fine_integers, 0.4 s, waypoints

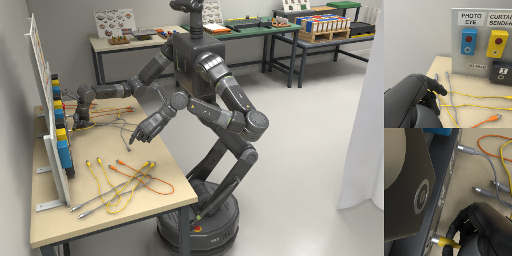R 630 -132 48, 47 43 -77, -8 -84 -53, 2, tips 15 34 106, 18 57 109, 6 45 62, -10 43 56, -22 42 50. L 380 339 214, 27 -49 -83, -87 -50 0, 60, tips 15 4 125, 15 -98 125, 6 -44 74, -10 -40 66, -21 -39 59. Base. Camera 607 1485 880, -32 -82 -48, -93 37 -2
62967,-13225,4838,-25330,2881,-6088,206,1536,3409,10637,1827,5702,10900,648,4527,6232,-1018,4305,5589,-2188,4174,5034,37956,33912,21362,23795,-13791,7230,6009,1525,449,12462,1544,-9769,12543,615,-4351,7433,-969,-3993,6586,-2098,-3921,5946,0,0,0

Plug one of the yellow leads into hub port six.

62880,-13219,4806,-25337,2924,-6086,219,1535,3338,10655,1833,5791,10897,650,4492,6249,-1069,4261,5556,-2137,4141,5080,44812,28497,14318,22658,-15177,6846,3384,1586,-1355,10974,1599,-7708,10808,617,-4350,7424,-972,-3996,6562,-2075,-3924,5946,-5,1,-3
